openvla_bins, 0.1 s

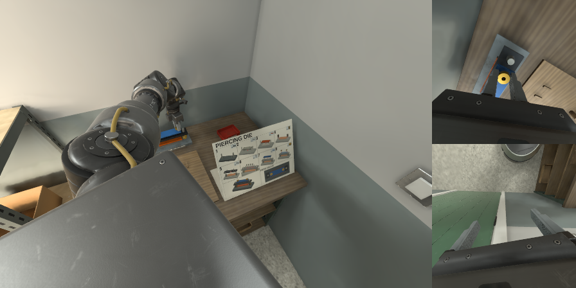R 574 289 229, 0 67 74, -62 -58 53, 110. L -226 -98 1004, 0 66 75, 62 59 -52, 24. Base. Head 52 48. Camera 802, 0 -67 -74

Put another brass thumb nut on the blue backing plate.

128 128 128 128 128 128 255 127 128 128 127 156 159 35 128 128 128 128 128
